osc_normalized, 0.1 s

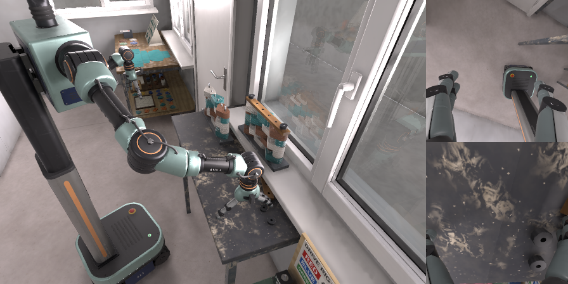R 345 -676 0, 0 0 -100, 92 -39 0, 126, tips 0 -102 126, 12 103 128, -12 101 129. L 424 325 69, 0 0 -100, 0 -100 0, 126, tips 0 75 145, 12 -74 147, -12 -74 147. Base. Camera -112 -1030 782, 51 59 -62, 76 -65 0

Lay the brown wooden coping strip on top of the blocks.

[0.003, 0.015, -0.002, 0.000, 0.000, 0.000, -1.00, 0.000, 0.000, 0.000, 0.000, 0.000, 0.000, 0.000, 0.000, 0.000, 0.000, 0.000, 0.000, 0.000, 0.000, 0.000, -1.00, 0.000, 0.000, 0.000, 0.000, 0.000, 0.000, 0.000, 0.000, 0.000, 0.000, 0.000, 0.000]
